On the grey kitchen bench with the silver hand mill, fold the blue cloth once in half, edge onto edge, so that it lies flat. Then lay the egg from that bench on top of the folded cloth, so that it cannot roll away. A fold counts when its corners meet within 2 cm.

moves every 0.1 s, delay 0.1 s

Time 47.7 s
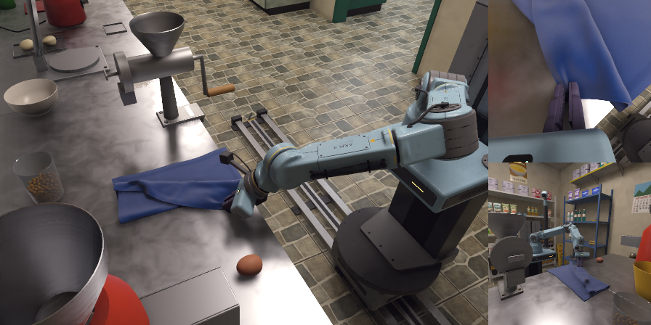C542 R485676408433573514521501598007e598616401

R500508500500500498493
hold
hold
hold
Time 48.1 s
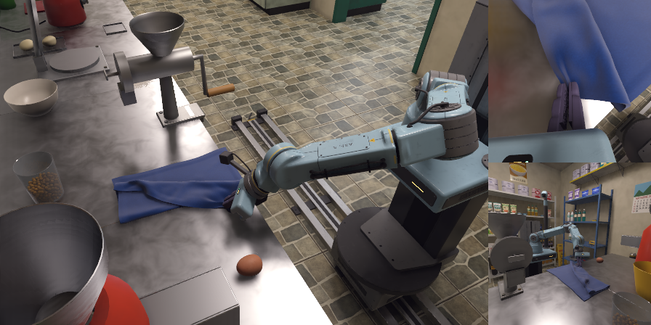C542 R485675407434573514521501598004e598616402

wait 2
R498494509496495499500
R496481516491490500500
R494471521486490500500
R495474520482493499500
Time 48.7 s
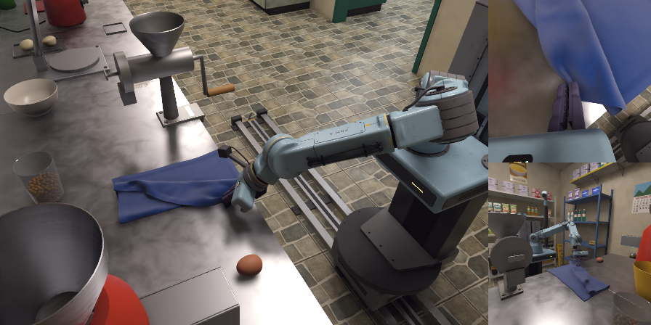C542 R484672411433574504514507599003e595605408

R494479521479496498500
R495481522477499497500
R495484522473501496500
R494488522471503495500
